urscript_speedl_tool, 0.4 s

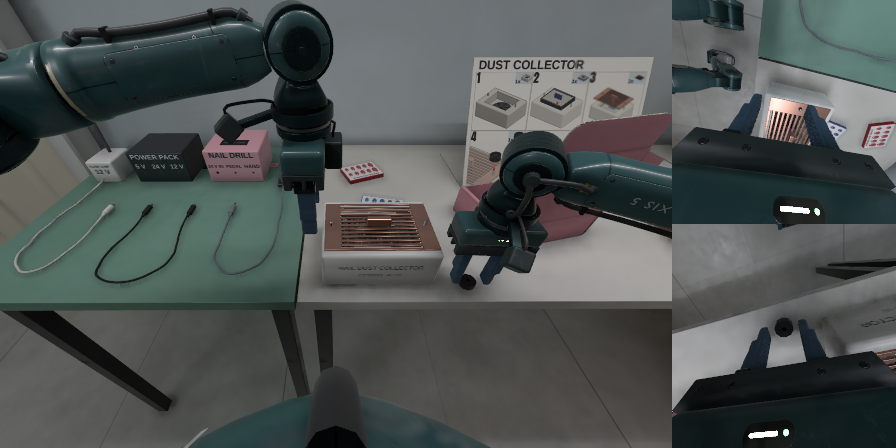R 227 367 279, 0 100 0, -100 0 4, 40. L -37 253 313, 0 100 1, -1 -1 100, 60. Base. Head 0 42. Camera 399, 0 67 74, 100 0 0

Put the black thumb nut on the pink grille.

speedl(in_tool([-0.001, -0.001, 0.029, 0.00, 0.00, 0.00]), a=5) # right
rq_move(163) # right
speedl(in_tool([0.149, -0.055, -0.020, 0.00, 0.00, 0.00]), a=5) # left
rq_move(115) # left
set_base([0.000, 0.000, 0.000])
set_head([0.00, 0.00])
